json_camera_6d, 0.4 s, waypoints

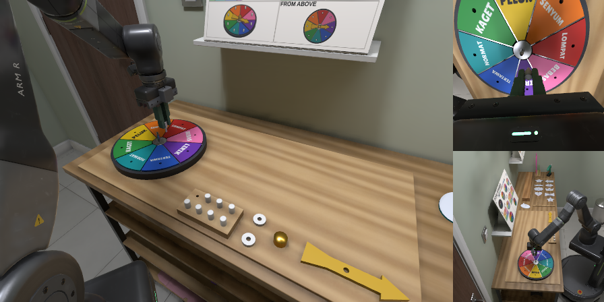R -187 -86 684, 5 80 60, 51 -54 67, 12. Base. Camera 444, -5 -79 -61
{"arm": {"position": [-0.187, -0.086, 0.684], "rotation": [-0.858, -0.275, 0.434, 0.511, -0.537, 0.671], "gripper": 0.012}, "base": [0.000, 0.000, 0.000]}

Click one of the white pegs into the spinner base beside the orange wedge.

{"arm": {"position": [-0.235, -0.131, 0.773], "rotation": [-0.858, -0.281, 0.429, 0.511, -0.541, 0.668], "gripper": 0.000}, "base": [0.000, 0.000, 0.000]}
